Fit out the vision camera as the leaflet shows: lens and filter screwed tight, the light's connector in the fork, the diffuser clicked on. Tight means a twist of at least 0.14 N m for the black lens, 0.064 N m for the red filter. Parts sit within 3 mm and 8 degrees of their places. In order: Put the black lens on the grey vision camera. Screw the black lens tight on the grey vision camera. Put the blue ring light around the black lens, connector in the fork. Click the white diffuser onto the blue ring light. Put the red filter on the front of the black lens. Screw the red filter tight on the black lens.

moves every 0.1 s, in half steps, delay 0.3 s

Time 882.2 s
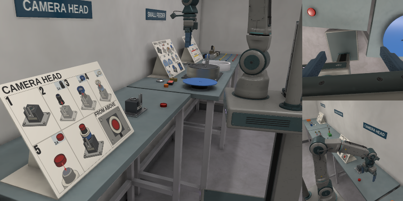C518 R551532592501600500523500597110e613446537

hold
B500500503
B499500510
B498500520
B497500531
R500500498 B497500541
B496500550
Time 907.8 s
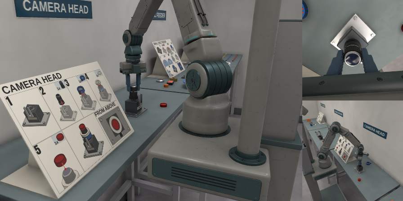C518 R482576529501600501595499532035e520458477

R500500500499622503500
R500500500499622503500
R500500500501622502500
R500500500501620502500
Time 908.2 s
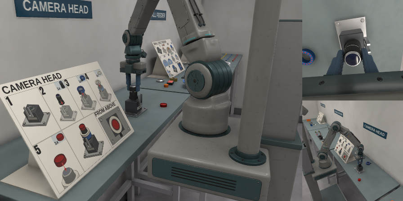C518 R482576528501600500584499446035e515458474

R500500500501620502500
R498500501501622502500
R498500501501614502500
R498500501501572502500
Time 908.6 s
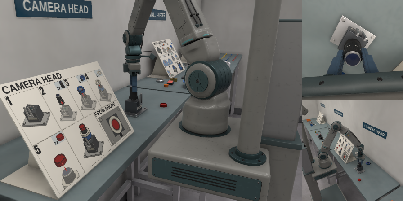C518 R482576528501600500511500401035e510458470

R498500501501528502500
hold
hold
R500500500501498502514
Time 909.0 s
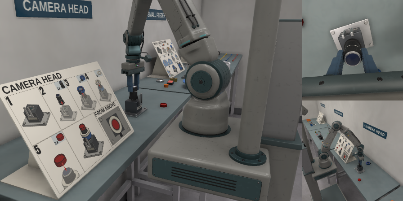C518 R482576528500600499441500419035e505459467

R500500500501496502512
R500500500500494500500
R500500500500486500500
R500500500500448500500
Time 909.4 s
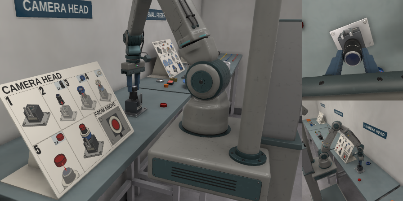C518 R482576528500600500439500421049e505459467

R500500500500406500500
R501498502503382501500
R500500500501378502500e533494520
R502500499500378500500
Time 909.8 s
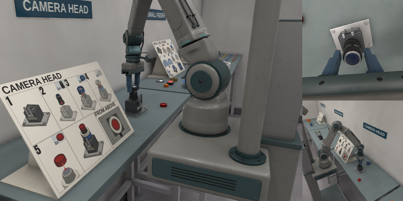C518 R482576528500600500454500411047e506459468

R501500502500378500500
R500500500500378500500
R499500498500378500500
R500500500500378500500
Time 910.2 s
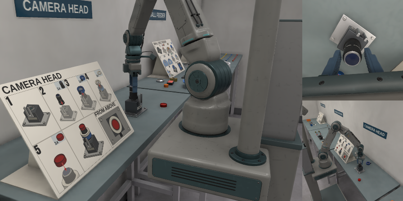C518 R482576528500600500538500408047e512458472

R500500500500378500500
R500500500500378500500
R500500500500378500500
R500500500501378502500e528500519
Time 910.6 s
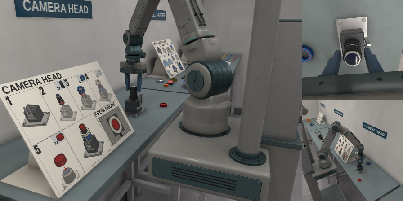C518 R482576528500600500596500472047e517458475

R500500500501378502500
R502500499502380499500
R500500500502380499500
R500500500500378500500
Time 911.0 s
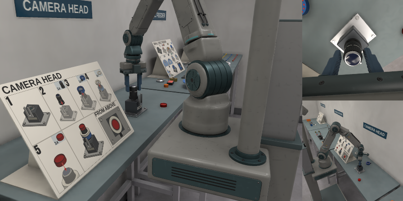C518 R482576528500600500582500558047e522458478

R501500502500378500500
R500500500500378500500
R499500498501378502500e532508522
R500500500501378502500
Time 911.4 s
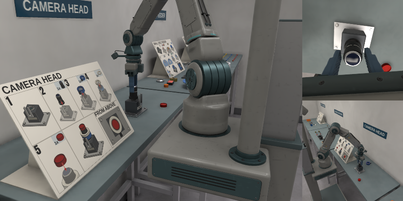C518 R482576528500600500507500600047e527458482

R503500501503378501500
R500500500502378499500
R499500498500378500500
R500500500500380500500
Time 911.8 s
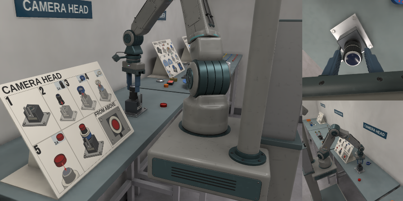C518 R482576528500600500427500568047e533460486

R501500502501380502500
R500500500501378502500e540522534
R500500500500386500500
R500500500500428500500
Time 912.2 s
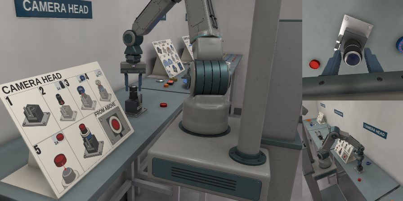C518 R482576528500600500401500485047e539462491

R500500500500472500500
R499500498
hold
R500500500500502500460
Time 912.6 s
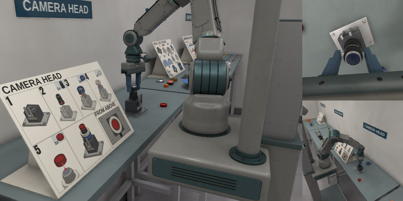C518 R482576529500600500438500422047e546466497

R500500500500502500460
R500500500500504500461
R500500500500506500500
R500500500500514500500
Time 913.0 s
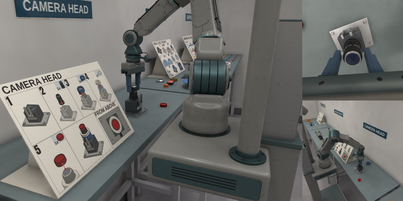C518 R482576529500600500439500420039e546467497

R500500500500552500500
R500500500500596500500
R500500500500618500500
R500500500500620500500
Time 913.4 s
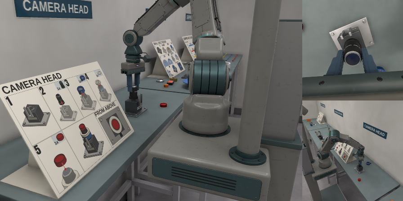C518 R482576528500600500435500424035e545466497

R500500500500620500500
R500500500498622501500
R500500500498622501500
R500500500498622501500
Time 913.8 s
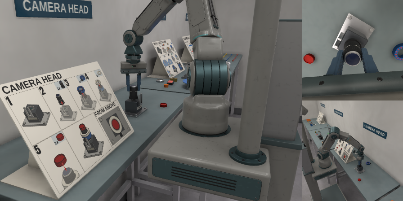C518 R482576528500600500400500491035e539462491

R500500500498622501500
R500500500498622501500e479496484
R500500500498622501500
R500500500498622501500
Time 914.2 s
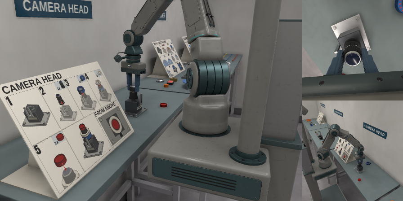C518 R482576528500600501430500572035e532459485

R500500500498622501500
R500500500498622501500
R500500500498622501500
R500500500498622501500
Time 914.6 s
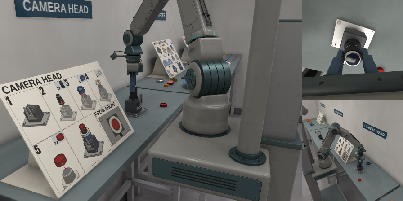C518 R482576528500600501512499599035e526458481

R500500500498622501500
R500500500499622503500
R500500500499622503500
R500500500499622503500e486500490
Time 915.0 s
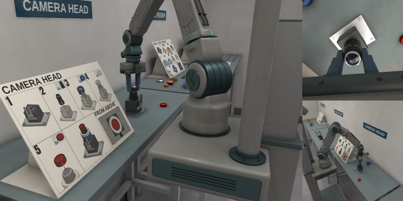C518 R482576528501600501585499553035e521458478

R500500500499622503500
R500500500499622503500
R500500500501622502500
R500500500501622502500
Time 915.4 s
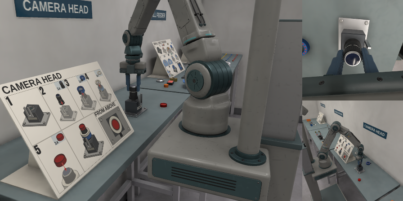C518 R482576528501600500594499467035e516458474

R500500500501622502500
R500500500501622502500
R500500500501622502500
R500500500501614502500
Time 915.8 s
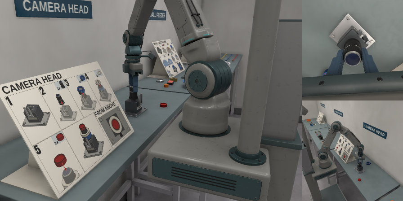C518 R482576528501600500533500406035e511458471

R500500500500572500500e491502493
hold
R500500500501504502500
hold
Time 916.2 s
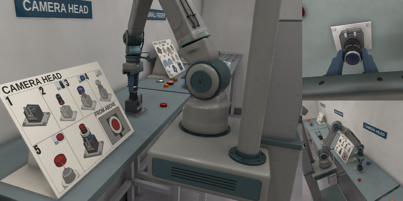C518 R482577528500600500449500414035e506459467

hold
R500500500500498500514
R500500500500496500512
hold
R500498500501488502500
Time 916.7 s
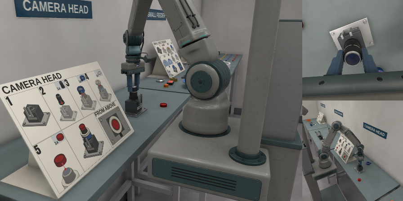C518 R482577528500600500439500421035e506459467

R500498500500446500500
R500500500502404499500
R500502500500382500500
R500500500500378500500
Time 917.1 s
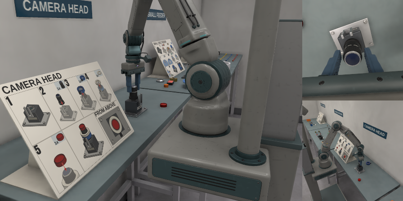C518 R482576528500600500443500418047e506459468

R500500500500378500500
R500500500500378500500
R500500500500378500500
R500498500500378500500
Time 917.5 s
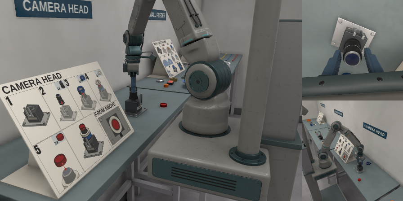C518 R482577528500600500517500401047e511458471

R500500500500378500500
R500500500500378500500
R500500500500378500500
R500500500500380500500e529500521
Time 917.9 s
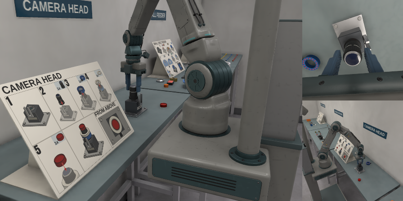C518 R482576528500600500587500452047e516458474

R500500500500380500500
R501500502500378500500
R500500500500378500500
R500500500500378500500
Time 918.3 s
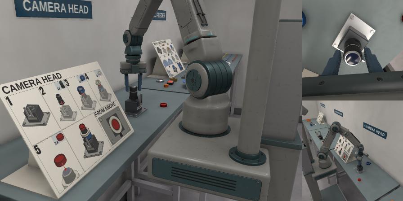C518 R482576528500600500593500538047e521458477

R500500500500378500500
R500500500501378502500
R500500500501378502500
R502500499500378500500
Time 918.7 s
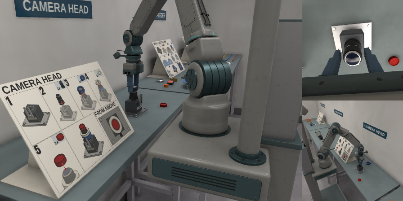C518 R482577528500600500529500596047e526458481

R500500500502378499500
R500500500503378501500
R500500500500380500500e536512527
R500500500500380500500
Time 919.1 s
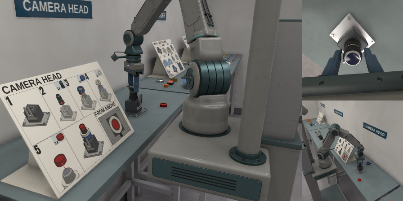C518 R482577528500600500443500582047e531459485

R500502500501378502500
R499500498501378502500
R500500500500378500500
R501500502500386500500
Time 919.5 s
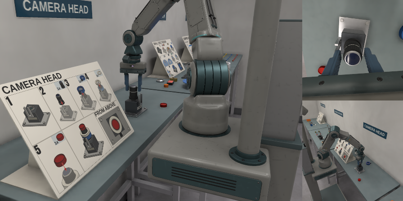C518 R482577529500600500400500508047e538462490

R500500500500428500500
hold
R499500498500496500500
hold
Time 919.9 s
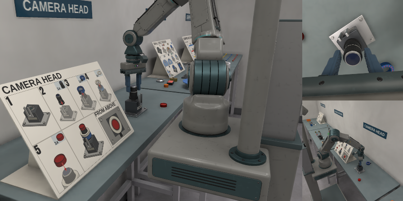C518 R482577529500600500430500428047e545466497

hold
R500500500500502500460
R500500500500504500460
R500500500500506500460
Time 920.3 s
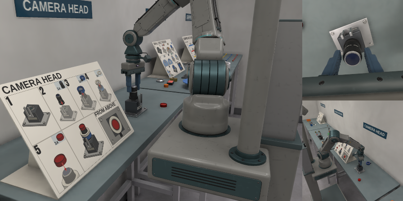C518 R482577528500600500440500420047e546467497

R500500500500514500490
R500500500500552500490
R500500500500594500490
R500500500500616500500
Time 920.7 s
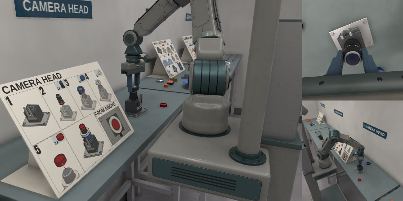C518 R482577528500600500438500422035e545466497

R500500500500620500500
R500500500500622500500
R500500500498622501500
R500500500498620501500
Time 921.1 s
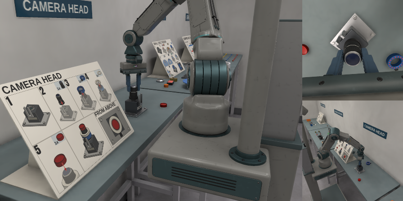C518 R482577528500600500405500469035e540463493

R500500500498620501500
R500500500498620501500e477494485
R500500500498622501500
R500500500498622501500
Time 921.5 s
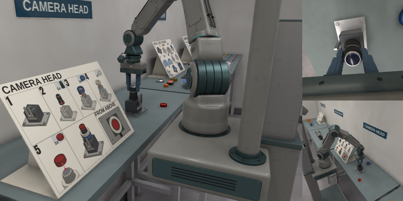C518 R482577528500600500416500554035e533460487

R500500500498620501500
R500500500498620501500
R500500500498622501500
R500500500498622501500
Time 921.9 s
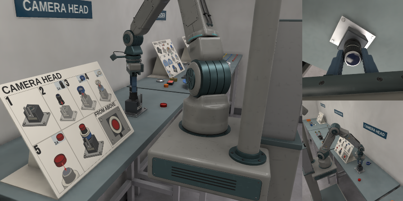C518 R482577528500600501488499599035e528459483

R500500500498620501500
R500500500498620501500
R500500500499620503500e486500490
R500500500499620503500
